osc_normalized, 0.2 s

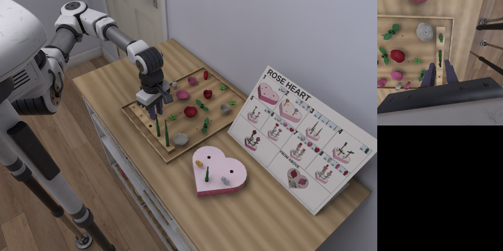R 498 -186 149, 0 0 -100, -100 10 0, 24. Base. Camera 3 -637 858, 55 35 -76, 54 -84 0

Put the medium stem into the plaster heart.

[0.006, 0.002, -0.162, 0.005, -0.011, 0.001, 0.57, 0.000, 0.000, 0.000]
